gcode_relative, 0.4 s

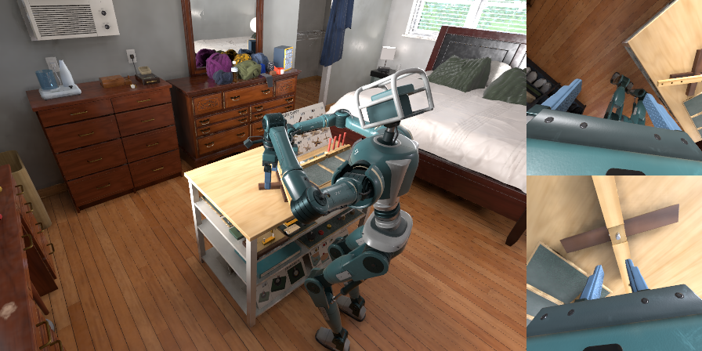R 534 -102 122, 1 -1 -100, 75 67 0, 40. L 309 382 387, 0 0 -100, 39 -92 0, 110. Base. Camera -181 1126 978, 48 -68 -55, -81 -59 3

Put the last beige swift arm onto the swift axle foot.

T1 G91 G1 X-17.5 Y-92.2 Z0.6 A-2.5 B-1.9 C-13.2 S49.7
